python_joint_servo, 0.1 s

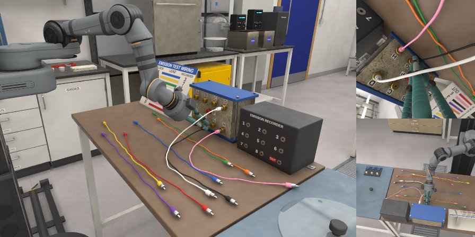R joints 3 56 72 94 97 51 -86, 637 -333 54, 77 -2 -64, -64 2 -77, 15. Torso joints 929. Base. Camera 2 -1072 473, 53 77 -37, 82 -57 0
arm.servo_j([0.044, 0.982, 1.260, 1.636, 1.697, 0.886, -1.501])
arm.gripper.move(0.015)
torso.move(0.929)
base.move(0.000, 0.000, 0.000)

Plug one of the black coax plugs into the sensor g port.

arm.servo_j([0.043, 0.960, 1.260, 1.618, 1.709, 0.871, -1.477])
arm.gripper.move(0.000)
